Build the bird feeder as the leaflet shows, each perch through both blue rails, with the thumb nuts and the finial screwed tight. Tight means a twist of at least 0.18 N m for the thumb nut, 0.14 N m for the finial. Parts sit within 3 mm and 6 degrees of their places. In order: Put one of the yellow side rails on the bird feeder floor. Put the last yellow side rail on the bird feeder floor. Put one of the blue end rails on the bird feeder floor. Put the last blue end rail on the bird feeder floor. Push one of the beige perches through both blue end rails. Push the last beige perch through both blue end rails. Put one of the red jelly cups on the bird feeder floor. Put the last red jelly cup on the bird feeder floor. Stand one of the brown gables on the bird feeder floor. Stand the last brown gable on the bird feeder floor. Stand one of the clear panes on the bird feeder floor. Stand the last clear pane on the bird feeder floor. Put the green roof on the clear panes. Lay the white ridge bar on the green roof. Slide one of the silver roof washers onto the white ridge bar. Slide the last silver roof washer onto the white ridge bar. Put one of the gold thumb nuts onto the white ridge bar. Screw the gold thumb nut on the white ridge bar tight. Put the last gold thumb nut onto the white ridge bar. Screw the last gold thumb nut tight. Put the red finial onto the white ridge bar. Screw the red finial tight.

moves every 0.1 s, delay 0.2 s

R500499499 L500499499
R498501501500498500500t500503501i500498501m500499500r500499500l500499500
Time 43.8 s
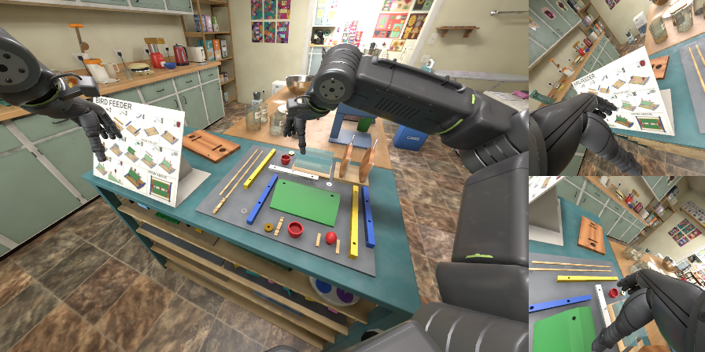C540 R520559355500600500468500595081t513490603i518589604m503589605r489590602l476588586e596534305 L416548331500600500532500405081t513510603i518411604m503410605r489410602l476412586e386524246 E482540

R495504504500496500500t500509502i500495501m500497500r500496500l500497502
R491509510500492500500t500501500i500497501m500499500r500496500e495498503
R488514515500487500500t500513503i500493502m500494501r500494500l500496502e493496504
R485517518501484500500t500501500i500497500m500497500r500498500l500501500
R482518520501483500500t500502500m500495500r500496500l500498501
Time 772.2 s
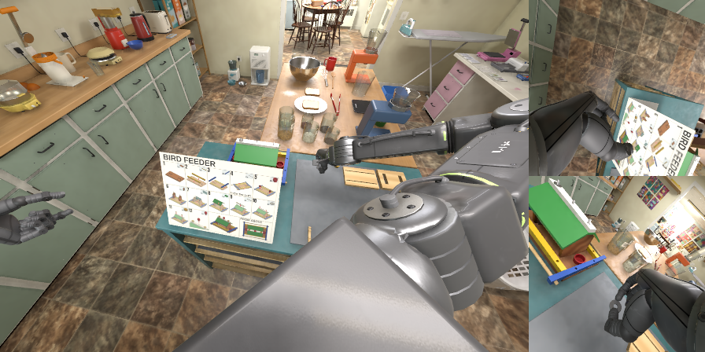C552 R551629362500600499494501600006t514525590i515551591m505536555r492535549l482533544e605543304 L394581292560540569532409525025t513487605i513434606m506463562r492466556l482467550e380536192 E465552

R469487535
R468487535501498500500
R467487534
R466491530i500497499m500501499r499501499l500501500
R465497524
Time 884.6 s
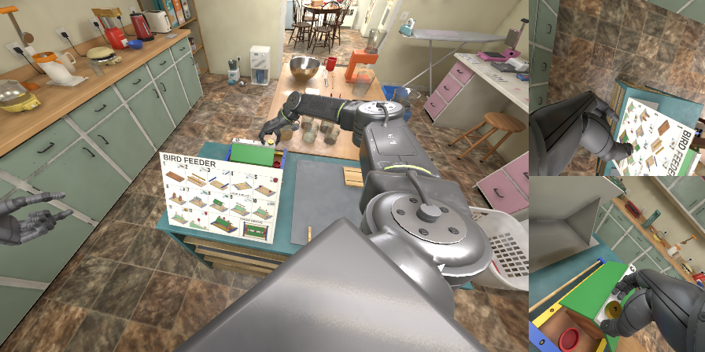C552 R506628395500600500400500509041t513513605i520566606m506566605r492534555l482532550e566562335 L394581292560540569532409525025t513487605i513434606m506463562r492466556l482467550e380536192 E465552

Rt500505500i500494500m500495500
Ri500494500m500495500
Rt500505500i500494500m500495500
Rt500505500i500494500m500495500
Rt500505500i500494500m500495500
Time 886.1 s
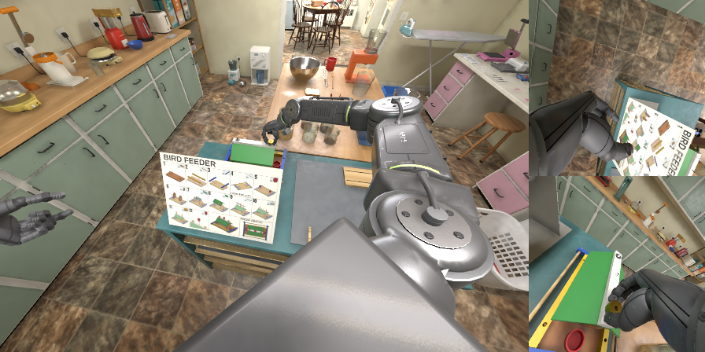C552 R506628396501600500415501552017t512523605i520551605m505554606r492534552l482533547e572558333 L394581292560540569532409525025t513487605i513434606m506463562r492466556l482467550e380536192 E465552

R500499500501547501500r500500498
R501499501501547500500r500500498l500501498
R501499500501547500500
R500500500501547500500
R500500500500547500500t503516495r500501499l500501499e468503511
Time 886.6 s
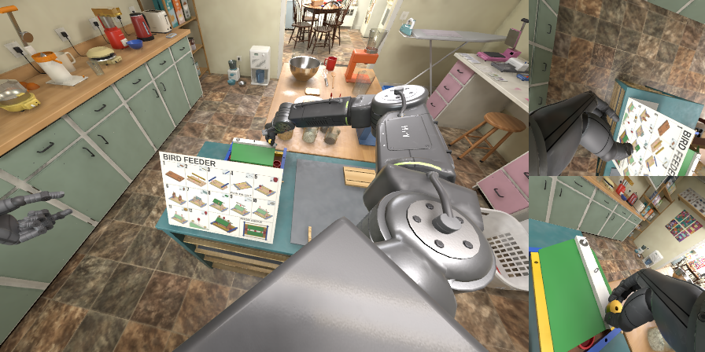C552 R506627396500600499468501595016t512524605i520550605m506555606r492534550l482534545e571554334 L394581292560540569532409525025t513487605i513434606m506463562r492466556l482467550e380536192 E465552

R500500500500547499500
R501500499500547499500e459500511
R501501498500545499500e456495510
R502501497499538499500m499490496r500501499e459491508
R502500498499529499500e466490505
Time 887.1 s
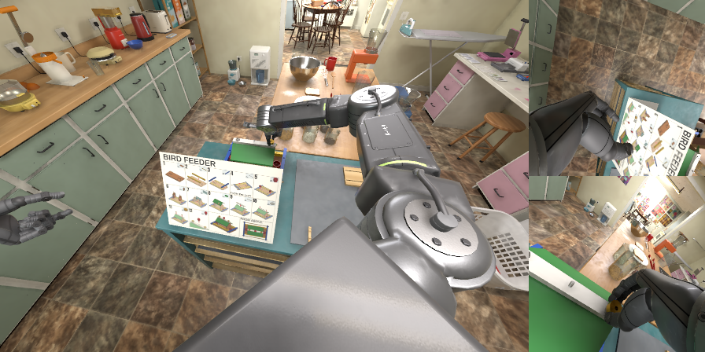C552 R506627397499600500537500593016t512524604i520551606m506555606r492535548l482535543e559555338 L394581292560540569532409525025t513487605i513434606m506463562r492466556l482467550e380536192 E465552

R502500498499517499500
hold
hold
R501501498500501500500
hold
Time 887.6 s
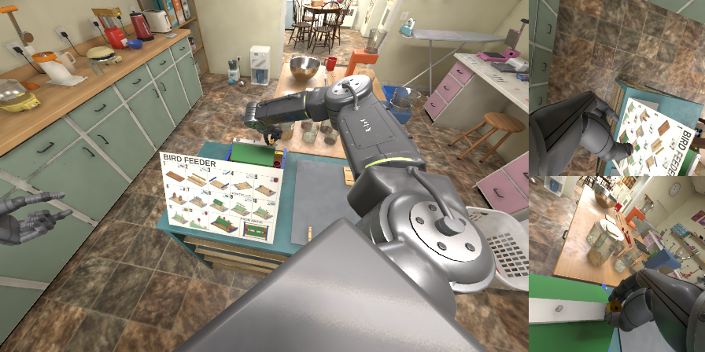C552 R507627397500600500570500571016t513524604i520551606m505555606r492536547l482535543e548552340 L394581292560540569532409525025t513487605i513434606m506463562r492466556l482467550e380536192 E465552

hold
Rt502514496m500491496
Rt501507499i499496499m500495499
Rt500499500i500501500m500500501
Rm500501500
Rt500499500i500502500m500502500
Rt500498500i500502500m500502499
Rt500497500i500503500m500503500
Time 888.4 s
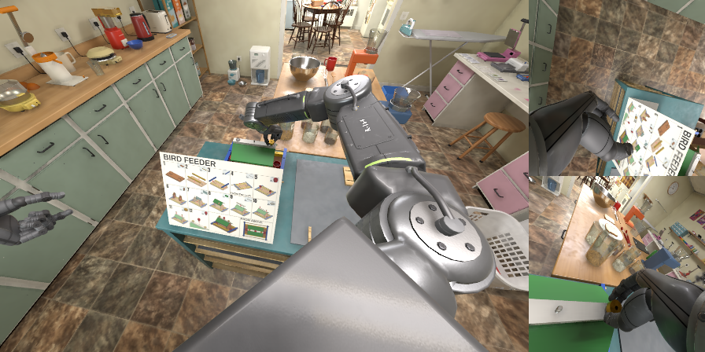C552 R507628397500600500571500571019t513522605i520552606m505556607r492536547l482535543e547552340 L394581292560540569532409525025t513487605i513434606m506463562r492466556l482467550e380536192 E465552

Rt500492500i500512499m500508499r500499503l500500502
Rt500490500i500514499m500509499l500498504
Rt500493500i500510500r500498504l501497504
Ri500504500r500499505l500498504
Rl500500502
